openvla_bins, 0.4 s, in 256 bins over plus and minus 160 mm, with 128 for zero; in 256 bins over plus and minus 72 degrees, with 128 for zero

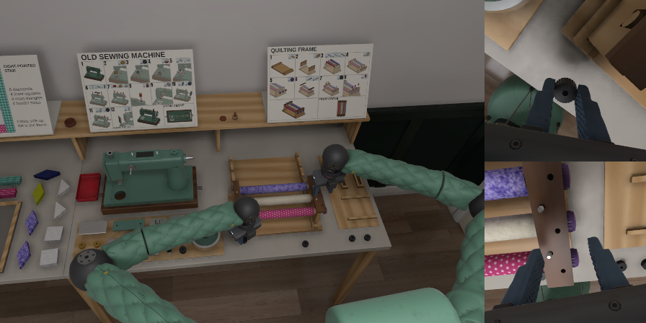R 307 112 1496, -4 61 79, 97 -16 17, 50. L 7 287 1463, -3 62 78, 82 -43 37, 24. Base. Camera 1391, 4 -62 -78

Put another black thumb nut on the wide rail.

162 149 113 129 110 106 109 149 71 96 129 119 117 34 128 128 128
